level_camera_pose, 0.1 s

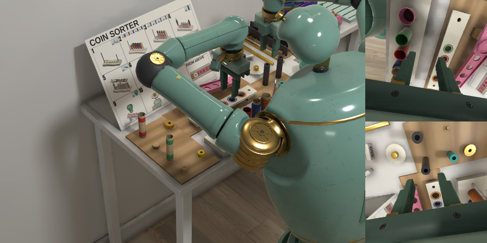R 276 1100 1669, 0 100 0, 64 0 -77, 40. L 134 1098 1453, 0 100 1, -65 -1 76, 36. Base. Camera 1241, 0 64 76, 100 0 0
R569775667500600500564500423040 L534774613500600501435499576036 B500500500

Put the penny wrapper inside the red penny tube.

L525774613499600500435499576036
